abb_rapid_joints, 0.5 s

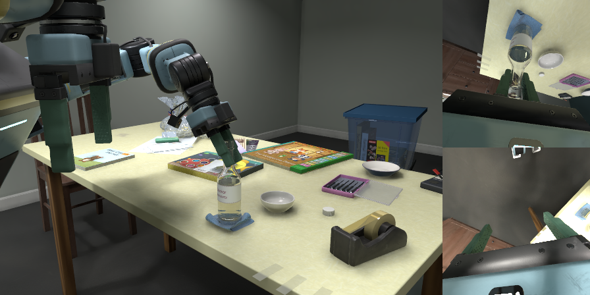R joints 153 47 -85 116 -60 104 -107, 411 -201 273, 0 0 -100, 0 100 0, 110. L joints 147 44 -108 111 85 -59 40, 581 151 151, 44 -25 -86, 49 87 0, 24. Torso joints 285. Camera 579 -611 376, -3 97 -25, 100 2 -2
T_ROB_R: MoveAbsJ [153.3,47.0,-85.0,115.6,-60.5,104.0,-106.7], vmax, fine, tool0;
T_ROB_R: g_MoveTo 110.0;
T_ROB_L: MoveAbsJ [147.0,44.1,-107.5,110.7,85.2,-58.5,40.1], vmax, fine, tool0;
T_ROB_L: g_MoveTo 23.6;
Set_torso [285.5];

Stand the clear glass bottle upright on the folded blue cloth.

T_ROB_L: MoveAbsJ [146.6,43.9,-107.9,110.7,84.8,-58.6,40.3], vmax, fine, tool0;
T_ROB_L: g_MoveTo 57.6;
